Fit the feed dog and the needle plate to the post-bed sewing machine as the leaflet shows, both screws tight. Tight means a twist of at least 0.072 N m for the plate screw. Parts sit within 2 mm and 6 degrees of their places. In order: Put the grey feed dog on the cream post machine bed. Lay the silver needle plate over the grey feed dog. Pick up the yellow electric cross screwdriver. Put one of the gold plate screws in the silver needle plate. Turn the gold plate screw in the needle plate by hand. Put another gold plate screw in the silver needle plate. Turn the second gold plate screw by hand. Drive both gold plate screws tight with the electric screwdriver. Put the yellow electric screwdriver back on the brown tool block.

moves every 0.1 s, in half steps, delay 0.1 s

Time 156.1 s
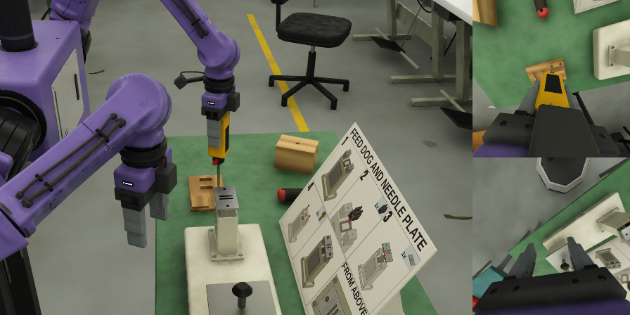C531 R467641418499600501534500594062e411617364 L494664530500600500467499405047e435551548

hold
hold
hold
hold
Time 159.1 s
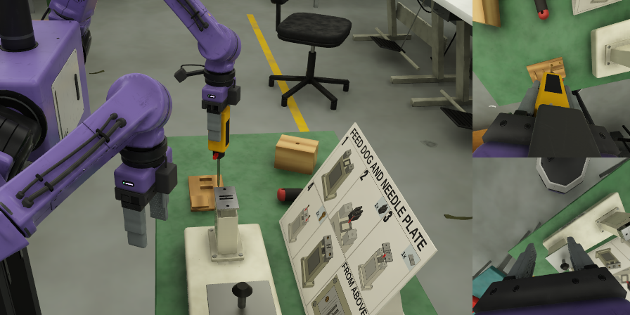C531 R467641418499600501534500594062e411617364 L494660530499600500467499405047e433550549

R504500530500500500495 L503470510
R507502552 L505450520
R510502571500500500490 L507438524502500500500
R511504587 L510438535
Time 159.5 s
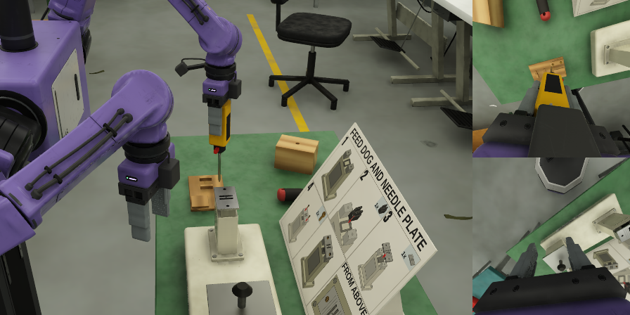C531 R469641424499600500534500594054e414610365 L495654532499600500467500405047e430548551

R513504595500500500496 L512442543
R514504601 L515450553
R514506605502500498496 L515454561
R516508609 L518458565
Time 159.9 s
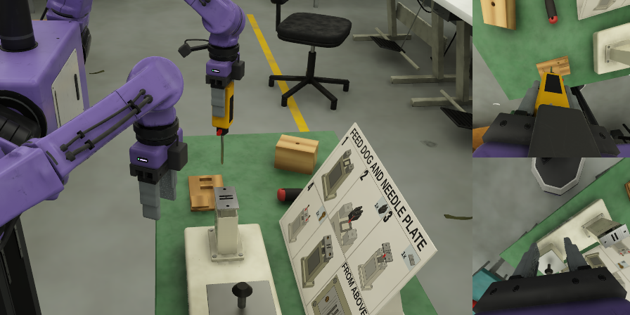C531 R471642438499600499534501594046e425596369 L497646539499600500467500406047e427547555

R516512609504500498497 L518460567
R516516607 L522462571
R518518605504500500496 L522466573
R518518603 L526468580
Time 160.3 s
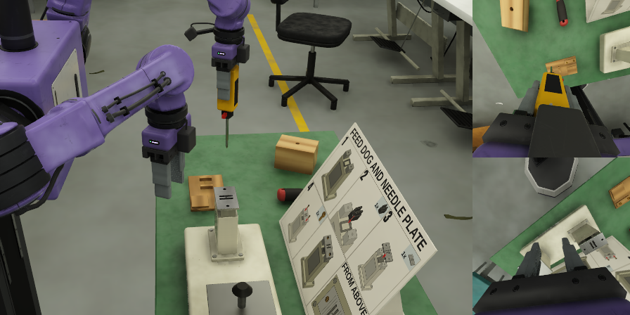C531 R473644454499600500534501594039e437585379 L500640550499600500467500406047e426546561

R522520605502500500496 L527472586
R526520608 L529476592
R528522608502498498497 L529480596
R528522610 L529486594
